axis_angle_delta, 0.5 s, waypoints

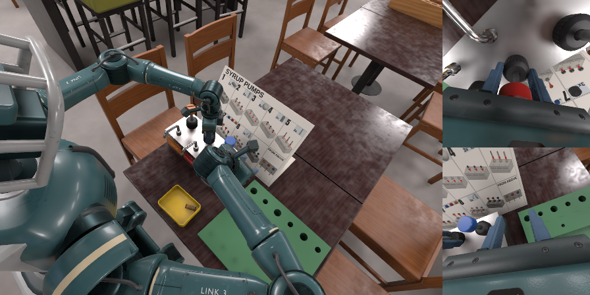R 469 -217 244, 69 -13 -71, -18 -98 0, 44. L 519 -1 142, 0 0 -100, 77 64 0, 44. Base. Camera 122 -376 850, 45 35 -82, 69 -72 7

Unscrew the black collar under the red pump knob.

right position: 0.0 0.0 0.0
left position: 0.0 0.0 0.0; rotation: 0.01 0.00 1.00 63.4; gripper: 3.4
base: 0.0 0.0 0.0
